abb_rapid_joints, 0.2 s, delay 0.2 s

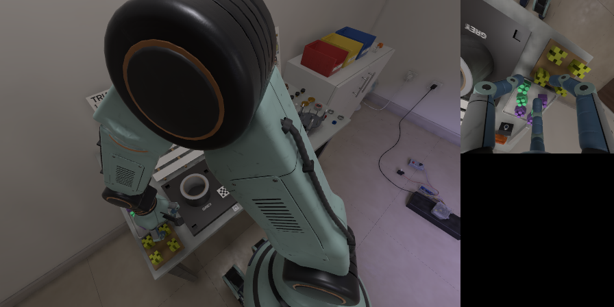R joints -33 20 125 -10 29 -48, 310 212 94, 0 -1 -100, 1 100 -1, 48, tips 0 -34 147, 27 16 147, -27 16 147. Torso joints 270. Base. Camera 30 164 710, 46 -38 -80, -63 -78 0
MoveAbsJ [-32.9,19.8,124.9,-9.8,29.0,-48.4], vmax, fine, tool0;
g_MoveTo 47.5;
Set_thumb [0.0,-33.5,147.0];
Set_index [26.6,15.6,146.9];
Set_middle [-26.7,15.6,146.8];
Set_torso [269.7];
Set_base [0.0,0.0,0.0];

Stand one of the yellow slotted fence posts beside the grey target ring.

MoveAbsJ [-32.8,21.0,125.1,-10.1,27.6,-48.6], vmax, fine, tool0;
g_MoveTo 40.0;
Set_thumb [0.0,-29.2,146.2];
Set_index [22.9,13.0,145.7];
Set_middle [-22.8,13.1,145.6];
Set_base [-0.1,0.1,0.0];
